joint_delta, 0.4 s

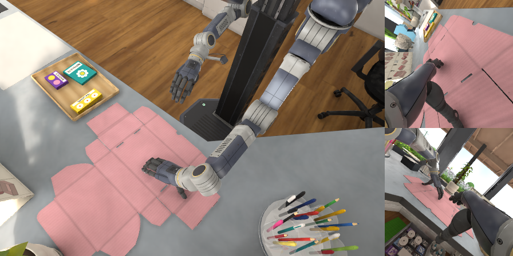R joints 12 -47 -27 128 17 -16 -39, 348 -49 842, 54 18 -82, 78 27 57, 96, tips 15 -12 123, 21 106 124, 4 106 125, -13 107 122, -28 104 102. L joints 4 48 -4 42 42 -82 -99, 615 115 747, 21 -1 -98, 3 100 -1, 96, tips 14 37 106, 20 -130 106, 4 -131 108, -13 -131 105, -30 -123 86. Torso joints 529. Base. Camera 808 282 1554, -45 -26 -86, -65 75 11

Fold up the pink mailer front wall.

R500500500501500500500500t500500500 L506469499546498484508500t502499500i501501501m500500500r500500500l499498497 B500500500
